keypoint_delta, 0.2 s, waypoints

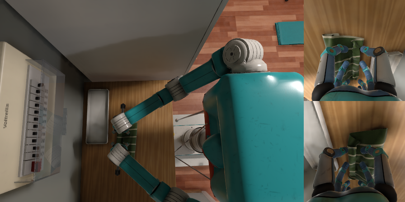R -156 1056 63, -14 99 1, 66 10 -74, 44, tips 0 -29 123, 29 0 123, 0 29 123, -29 0 123. L -164 1055 -67, -14 99 1, -73 -10 -67, 44, tips 0 29 123, 29 0 123, 0 -29 123, -29 0 123. Base. Camera 1111, 0 98 18, 100 0 0

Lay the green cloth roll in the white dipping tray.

R499499501487498515514502485t500487500i514500500m500513500r487500500 L503493486499503506505499513t500500500i501500500m500499500r499500500 B500500500
